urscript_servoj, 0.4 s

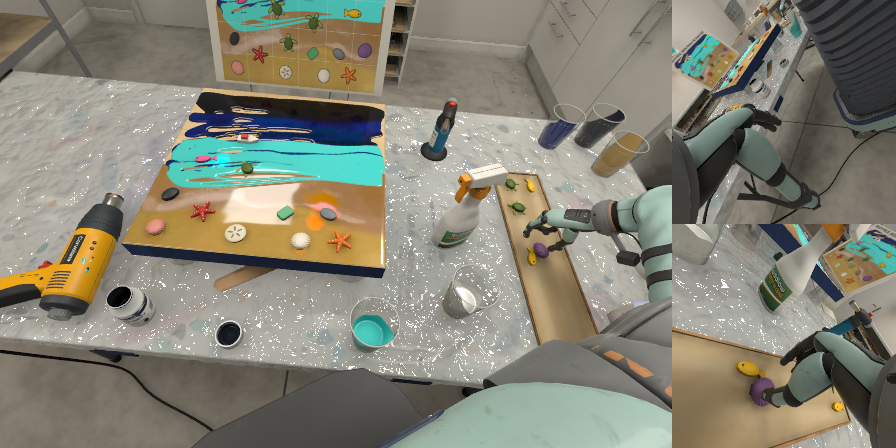R joints -15 41 44 82 109 -98 -40, 249 -603 37, 0 0 -100, 89 46 0, 25, tips 13 13 105, 12 65 106, 5 36 62. L joints -21 68 21 90 139 -99 -53, 270 517 101, -7 -3 -100, -41 91 0, 81, tips 13 16 100, 18 -95 101, 3 -95 102. Torso joints 255. Base. Head -25 50. Camera 117 -32 610, 49 -27 -83, -42 -91 5
servoj([-0.2570, 0.7221, 0.7663, 1.4342, 1.9020, -1.7174, -0.6930]) # right
rq_move(175) # right
set_thumb([0.013, 0.013, 0.105]) # right
set_index([0.012, 0.065, 0.106]) # right
set_middle([0.005, 0.036, 0.062]) # right
servoj([-0.3673, 1.1828, 0.3725, 1.5766, 2.4341, -1.7240, -0.9180]) # left
rq_move(0) # left
set_thumb([0.013, 0.016, 0.100]) # left
set_index([0.018, -0.095, 0.101]) # left
set_middle([0.003, -0.095, 0.102]) # left
set_torso([0.255])
set_base([0.000, 0.000, 0.0000])
set_head([-0.4350, 0.8739])

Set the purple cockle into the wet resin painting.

servoj([-0.3060, 0.6451, 0.8009, 1.5574, 1.7316, -1.5549, -0.5034]) # right
rq_move(172) # right
set_thumb([0.013, 0.012, 0.105]) # right
set_index([0.012, 0.066, 0.106]) # right
set_middle([0.005, 0.036, 0.063]) # right
set_thumb([0.013, 0.017, 0.100]) # left
set_base([0.000, 0.000, 0.0002])
set_head([-0.4325, 0.8729])
